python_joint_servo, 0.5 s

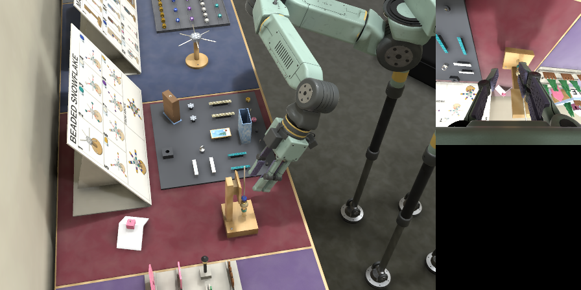R joints 27 104 -83 125 -104 85 -89, 651 268 103, 49 13 -86, -18 98 4, 39. Torso joints 616. Base. Camera 878 1019 1110, -11 -65 -75, -98 17 0
arm.servo_j([0.463, 1.821, -1.443, 2.176, -1.818, 1.487, -1.550])
arm.gripper.move(0.039)
torso.move(0.616)
base.move(0.000, 0.000, 0.000)

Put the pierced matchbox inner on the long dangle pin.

arm.servo_j([0.525, 1.803, -1.429, 2.145, -1.800, 1.566, -1.266])
arm.gripper.move(0.072)
